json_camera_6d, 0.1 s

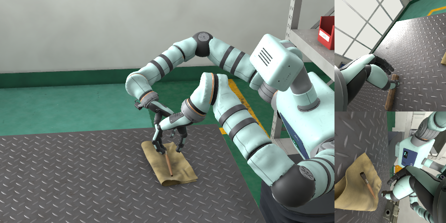R -4 77 1617, 1 95 -32, 100 -1 0, 12, tips 12 22 105, 13 57 106, 6 37 62. L 8 94 1250, -2 88 48, 100 3 -1, 26, tips 13 -20 104, 18 -59 105, 3 -58 106. Camera 913, 3 -88 -47
{"right": {"position": [-0.004, 0.077, 1.617], "rotation": [0.001, 0.322, 0.947, 1.000, -0.009, 0.001], "gripper": 0.012, "thumb": [0.012, 0.022, 0.105], "index": [0.013, 0.057, 0.106], "middle": [0.006, 0.037, 0.062]}, "left": {"position": [0.008, 0.094, 1.250], "rotation": [0.017, -0.478, 0.878, 1.000, 0.025, -0.005], "gripper": 0.026, "thumb": [0.013, -0.020, 0.104], "index": [0.018, -0.059, 0.105], "middle": [0.003, -0.058, 0.106]}}

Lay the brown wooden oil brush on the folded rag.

{"right": {"position": [-0.011, 0.043, 1.620], "rotation": [0.062, 0.325, 0.944, 0.997, 0.032, -0.077], "gripper": 0.012, "thumb": [0.013, 0.022, 0.105], "index": [0.012, 0.057, 0.105], "middle": [0.006, 0.037, 0.062]}, "left": {"position": [0.008, 0.094, 1.250], "rotation": [0.017, -0.478, 0.878, 1.000, 0.025, -0.005], "gripper": 0.027, "thumb": [0.012, -0.019, 0.104], "index": [0.018, -0.059, 0.105], "middle": [0.003, -0.058, 0.106]}}
